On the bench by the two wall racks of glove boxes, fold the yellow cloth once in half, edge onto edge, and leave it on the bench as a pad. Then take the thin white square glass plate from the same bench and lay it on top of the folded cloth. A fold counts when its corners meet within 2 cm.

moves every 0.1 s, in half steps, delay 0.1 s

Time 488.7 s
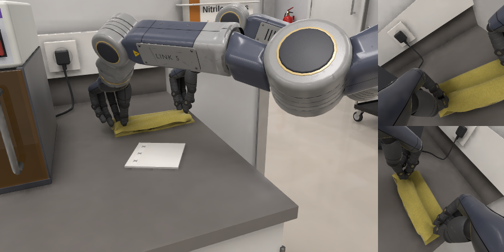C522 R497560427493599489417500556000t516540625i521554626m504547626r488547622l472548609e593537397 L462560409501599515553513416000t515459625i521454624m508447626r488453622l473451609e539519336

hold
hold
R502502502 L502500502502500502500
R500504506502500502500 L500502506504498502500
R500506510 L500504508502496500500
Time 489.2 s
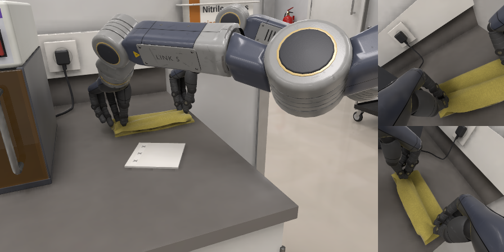C522 R497560428492599490417499556000t516540625i521554626m504547626r488547622l472548609e594537397 L462560409500599517553514416000t515459625i521454624m508447626r488453622l473451609e539520336

R500506510504500502500 L500506508502496500500
R500506508 L502506508502496502500
R502506506502500502500 L502506504
L502502502
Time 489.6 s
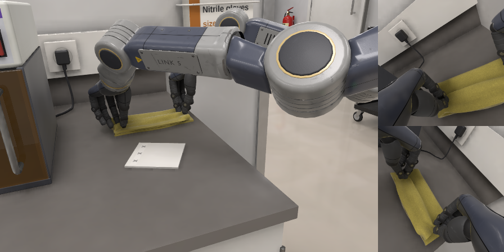C522 R496562429491599492417497556000t516540625i521554626m504547626r488547622l472548609e594538398 L461562411499598518555515418000t515459625i521454624m508447626r488453622l473451609e539520337

R502500502
hold
hold
R502490502 L504492500
R502482502 L504484500
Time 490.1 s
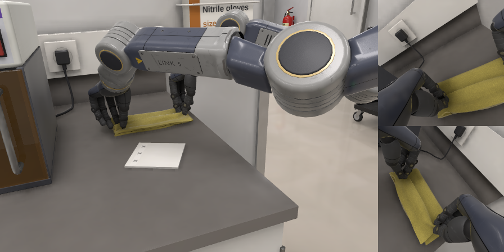C522 R496562430491599492417497556000t516540625i521554626m504547626r488547622l472548609e594538398 L461562411499598518555515418000t515459625i521454624m508447626r488453622l473451609e539520338

R502482508 L502482502502500502500
R500486512 L502486504
R498494516 L502492506
R498500516 L502498506502500500500
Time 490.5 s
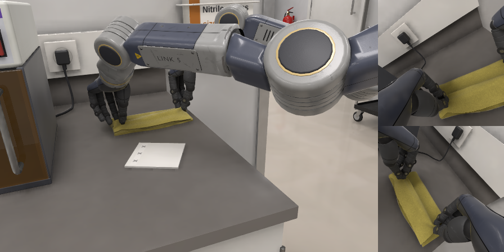C522 R496559431491599492417497556000t516540625i521554626m504547626r488547622l472548609e592536399 L461559411498598519555517418000t515459625i521454624m508447626r488453622l473451609e539519338

hold
hold
L504498500500500502500
hold
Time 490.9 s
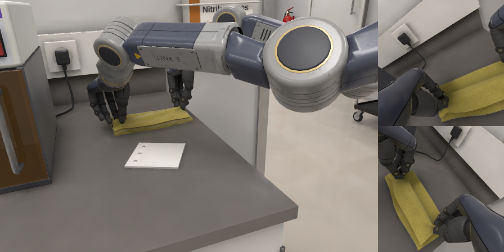C522 R495559433491599492417497556000t516540625i521554626m504547626r488547622l472548609e592536399 L460559412499598520555517418000t515459625i521454624m508447626r488453622l473451609e539519338

Rt505543475i497475488l500501500 Lt506458475
R502502502t503530484i498484492m500496496r499506501l499506501 L504502500t504471485i498510494m497507495r499495500l498494501
R502504502t500504495i499502498m500513500r499514501l498515501 L504504500t501497497i500492501m497495499r499482502l498484501
R504506502t499485499i500514500m500520500r499522500l499520500 L506504500t500515500i500477502m498487500r500481500l500478500
